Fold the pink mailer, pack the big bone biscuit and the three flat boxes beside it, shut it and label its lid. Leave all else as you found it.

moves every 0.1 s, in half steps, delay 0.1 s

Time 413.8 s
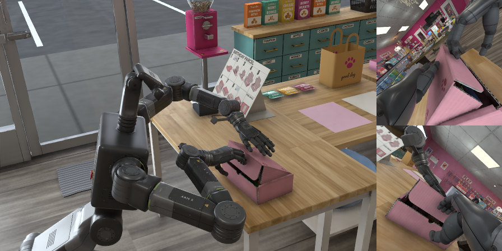C526 R532714594546585526574447542057t515511624i521583625m504583625r488583622l472585609e522702499 L553719621517595475445530578028t556396574i527357596m504350606r482355597l460377585e473676703

R495508498496500506500 L492506494t501501500
R496506499496500506500 L492508494t499500500
R497506499498500507500 L492510494t500500501
R497504499498500505500i500501499 L490508497
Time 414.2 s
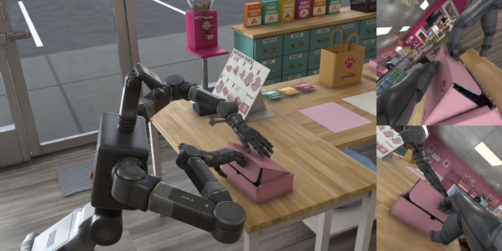C526 R531716593543587524576451543057t515511624i521583626m504583625r488583622l472585609e522702499 L551721621518595475444531577028t557396574i527357596m504350606r482355597l460377585e473675704

R497506499498500505500 L490508497
R497504499 L492510496
R497502499499500503500 L494508496
R500502500
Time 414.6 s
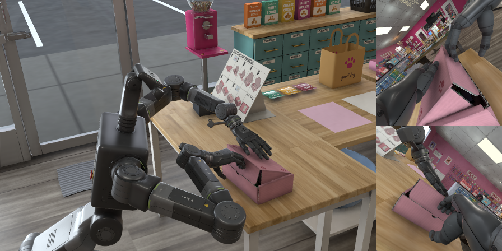C526 R530717593540589523577454544057t515511624i521583625m504581625r488583622l472585609e522702500 L550722620518595475444531577027t554395574i527357596m504350606r482355597l460377585e472675704

Ri500499500m501503500
R500498500
Rm501504501 Lt503502501
R500494500m501505501
R497482499498498505500e504478501 L502502499504502501500
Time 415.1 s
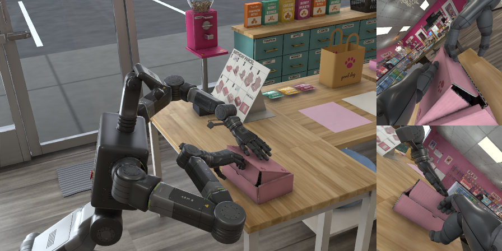C526 R530718593540589522578455544056t515511624i521583625m504581625r488583622l472585609e522703500 L549723620518595474444531577027t554395574i527357596m504350606r482355597l460377585e472675704

R497468497494498508500 L504504499t503502502
R502460493493498511500m500504500 L503504497t502502502
R506462487492496513500m499500500 L499506498t501502502
R517468477493494511500m499498499 L497508497
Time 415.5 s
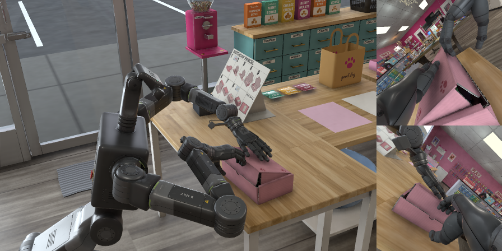C526 R530712592534592519580461546059t515511624i521583625m505586626r488583622l472585609e524697500 L550724620517595475445530578028t557396574i527357596m504350606r482355597l460377585e473676704

R528474469494490508500 L492512496m500501500
R536482464496488508500m500498500 L492514496t504502501m500497496
R539488461498490505500 L493516498m500496495
R538498462499492503500 L493516498
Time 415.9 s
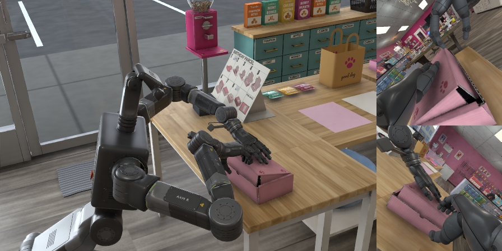C526 R536708586526595518578468553058t515511624i521583625m504583625r488583622l472585609e521693492 L549726619518595475445530578028t556397575i527357596m504351607r482355597l460377585e473676704

R535506467500492500500 L492516496t502501501m500496494
R532512470500494500500 L494514496t500500501m500496494
R529516473500496500500 L496512495m501497495
R524516479500496500500 L496510495t497499500i500501502m502498495
